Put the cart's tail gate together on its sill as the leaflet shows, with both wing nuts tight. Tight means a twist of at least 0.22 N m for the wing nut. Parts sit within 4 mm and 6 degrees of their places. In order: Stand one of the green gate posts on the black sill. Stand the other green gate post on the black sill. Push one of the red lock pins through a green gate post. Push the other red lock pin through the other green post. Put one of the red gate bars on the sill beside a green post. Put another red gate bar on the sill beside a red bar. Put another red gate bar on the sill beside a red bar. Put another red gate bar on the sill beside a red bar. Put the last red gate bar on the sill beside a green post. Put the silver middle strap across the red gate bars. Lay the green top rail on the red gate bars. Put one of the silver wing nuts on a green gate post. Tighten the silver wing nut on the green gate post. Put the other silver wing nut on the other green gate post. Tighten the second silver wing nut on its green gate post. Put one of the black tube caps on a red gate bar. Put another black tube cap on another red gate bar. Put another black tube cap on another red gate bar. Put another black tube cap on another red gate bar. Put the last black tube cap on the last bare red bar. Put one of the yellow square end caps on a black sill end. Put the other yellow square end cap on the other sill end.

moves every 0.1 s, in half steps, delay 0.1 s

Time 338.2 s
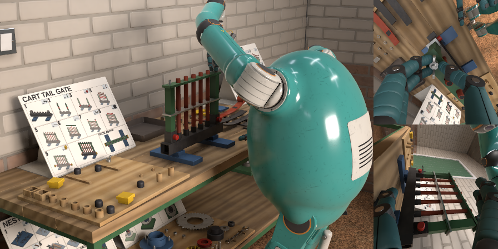C516 R558641749425479437528404498126t500425646i512574647m488574647e632588803 L527593771500600500523501403009t500513646i512487647m488487646e519552698

Lt500505500i500495500m500494500
Lm500496500
hold
hold
Lt500503500i500497500m500497500
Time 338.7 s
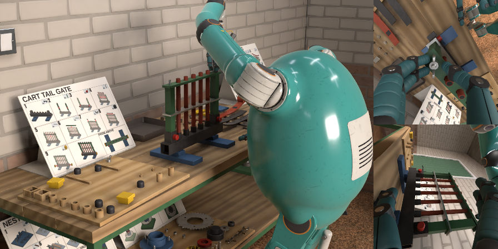C516 R558641749425479437528404498126t500425646i512574647m488574647e632588803 L527593771500600500523501403019t500519646i512482647m488482646e519552698

L500498500t500509500i500492500m500492500
L500494500500498500500t500503500i500497500m500497500
L500486500499496502500t500509500i500491500m500491500
L498480499499494502500t500503500i500497500m500497500
L501478498500490500500t500511500i500489500m500489500
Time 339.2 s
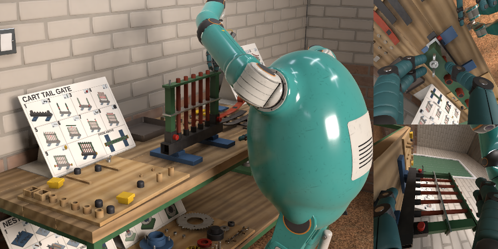C516 R558641749425479437528404498126t500425646i512574647m488574647e632588803 L526592771499600500525500403031t500524646i512476647m488477647e520552699

L501478498500484500500t500502500i500498500m500497500
L500484500500468500500t500509500i500490500m500490500
L503490500500448500500t500502500i500497500m500497500
L503494500500430500500t500511500i500489500m500490500
